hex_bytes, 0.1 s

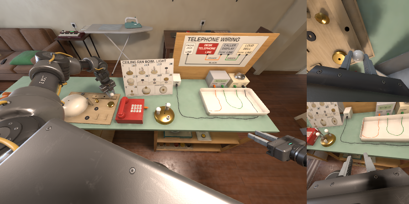R 474 473 167, -24 64 73, 95 0 31, 35. L -350 646 572, 0 100 0, 64 0 77, 33. Base. Head 22 53. Camera 703, 0 80 61, 100 0 0

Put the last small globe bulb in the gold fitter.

800800800800800800AFA8008007408027FC7C8B8D800800800800800
